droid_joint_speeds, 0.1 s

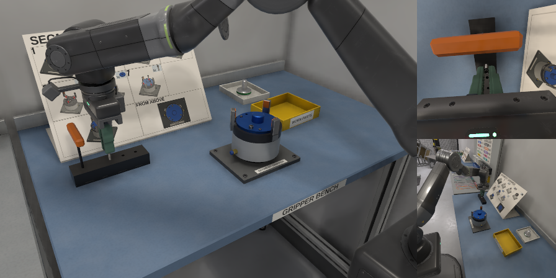R joints -43 60 45 0 76 -47, 607 415 66, 0 0 -100, 100 -1 0, 8. Torso joints 438. Base. Camera -38 579 459, 72 -48 -51, -55 -84 1

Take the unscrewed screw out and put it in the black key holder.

[-0.01, 0.06, 0.01, 0.00, -0.06, 0.01, 1.00, 0.000, 0.000, 0.000, 0.00]
